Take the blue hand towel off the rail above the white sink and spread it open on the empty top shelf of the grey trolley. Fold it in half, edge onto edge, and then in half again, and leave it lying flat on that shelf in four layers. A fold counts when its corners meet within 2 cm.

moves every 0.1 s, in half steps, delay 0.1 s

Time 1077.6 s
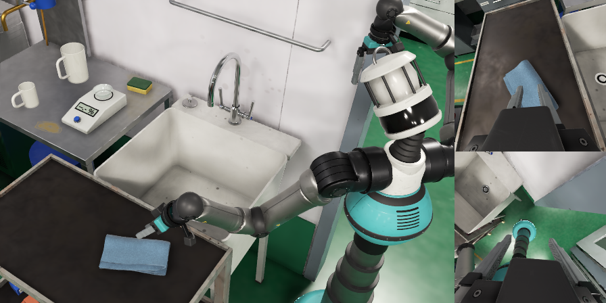C543 R616700549500600500597500524080e675671540 L453774457440577521551517584035e534769466

L564474477484502513503
L547482483489502510500
L530490489494500505500
L513496494496500502500
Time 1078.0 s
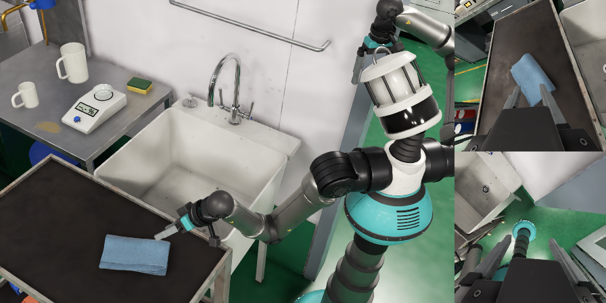C543 R616700549500600500597500524080e675671540 L466768452433573514549530582040e544776464

hold
L500500500
hold
L502498499500500500504
L502494495499502503500
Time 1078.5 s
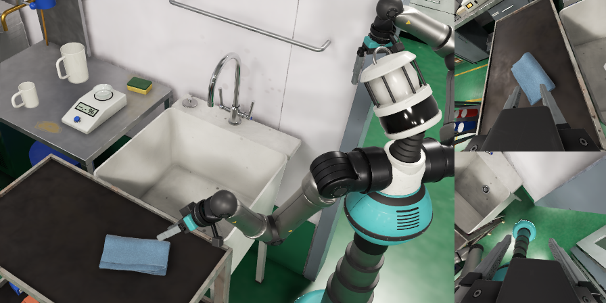C543 R616700549500600500597500524080e675671540 L467768452433573513549531581040e546776464

L504488491499502507511
L508480485497504513500
L513472478495504516514e507502496
L517464471494506519500
